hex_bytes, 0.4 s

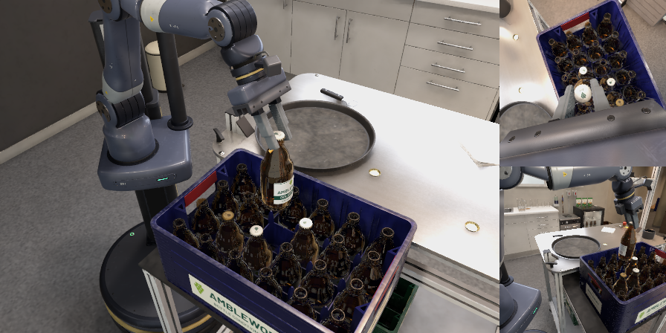R 41 447 615, 36 87 -33, -67 -1 -74, 28. Camera 1683, -2 64 77, 100 3 0

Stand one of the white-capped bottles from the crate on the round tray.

82F7F37B6800800800FF3
